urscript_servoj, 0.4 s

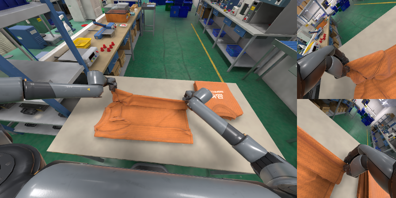R joints 17 45 -36 102 20 -60 46, 595 -239 57, 0 0 -100, 100 0 0, 0, tips 18 43 120, 24 57 124, 6 55 124, -13 50 121. L joints 72 82 -102 112 37 -39 83, 597 298 133, 0 0 -100, -100 -7 0, 0, tips 17 -42 121, 24 -58 125, 6 -57 124, -13 -52 121. Torso joints 713. Base. Head 5 52. Camera 126 7 661, 61 5 -79, 9 -100 0
servoj([0.2936, 0.7817, -0.6293, 1.7845, 0.3478, -1.0538, 0.8058]) # right
rq_move(255) # right
set_thumb([0.018, 0.043, 0.120]) # right
set_index([0.024, 0.057, 0.124]) # right
set_middle([0.006, 0.055, 0.124]) # right
set_ring([-0.013, 0.050, 0.121]) # right
servoj([1.2515, 1.4322, -1.7758, 1.9578, 0.6397, -0.6742, 1.4548]) # left
rq_move(255) # left
set_thumb([0.017, -0.042, 0.121]) # left
set_index([0.024, -0.058, 0.125]) # left
set_middle([0.006, -0.057, 0.124]) # left
set_ring([-0.013, -0.052, 0.121]) # left
set_torso([0.713])
set_base([0.000, 0.000, 0.0000])
set_head([0.0876, 0.9090])

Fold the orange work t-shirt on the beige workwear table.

servoj([0.2361, 0.8008, -0.6191, 1.8491, 0.3185, -1.0598, 0.8262]) # right
set_thumb([0.020, 0.062, 0.111]) # right
set_index([0.023, 0.040, 0.117]) # right
set_middle([0.006, 0.047, 0.120]) # right
servoj([1.2151, 1.5006, -1.7893, 2.0735, 0.5256, -0.7258, 1.5741]) # left
rq_move(254) # left
set_thumb([0.020, -0.063, 0.111]) # left
set_index([0.024, -0.042, 0.118]) # left
set_middle([0.006, -0.050, 0.121]) # left
set_torso([0.716])
set_base([0.000, 0.000, 0.0002])
set_head([0.0859, 0.9084])
